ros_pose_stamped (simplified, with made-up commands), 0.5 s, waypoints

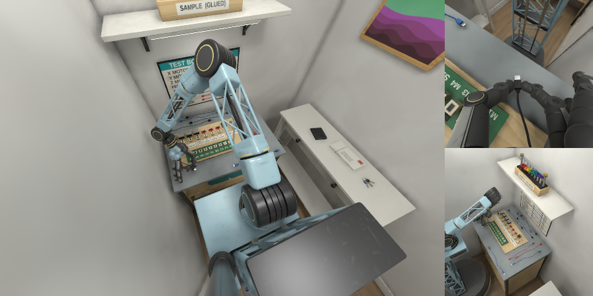R 446 210 54, -55 -31 -78, -53 85 3, 10, tips 0 -20 175, 30 110 168, 0 14 178, -30 110 168. Base. Camera 5 178 899, 50 -20 -84, -37 -93 0
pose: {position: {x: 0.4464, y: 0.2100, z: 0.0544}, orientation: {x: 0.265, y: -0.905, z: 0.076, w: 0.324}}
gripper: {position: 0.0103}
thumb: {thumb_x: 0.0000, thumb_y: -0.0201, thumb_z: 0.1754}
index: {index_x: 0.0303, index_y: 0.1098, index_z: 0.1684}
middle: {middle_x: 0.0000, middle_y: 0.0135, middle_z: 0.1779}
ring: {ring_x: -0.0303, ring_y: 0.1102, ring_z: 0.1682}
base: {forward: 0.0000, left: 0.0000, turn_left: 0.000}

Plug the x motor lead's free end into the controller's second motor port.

pose: {position: {x: 0.4477, y: 0.2090, z: 0.0567}, orientation: {x: 0.266, y: -0.906, z: 0.073, w: 0.322}}
gripper: {position: 0.0000}
thumb: {thumb_x: 0.0000, thumb_y: -0.0131, thumb_z: 0.1725}
index: {index_x: 0.0303, index_y: 0.0979, index_z: 0.1753}
middle: {middle_x: 0.0000, middle_y: 0.0022, middle_z: 0.1737}
ring: {ring_x: -0.0303, ring_y: 0.0975, ring_z: 0.1749}
base: {forward: 0.0001, left: 0.0000, turn_left: 0.000}
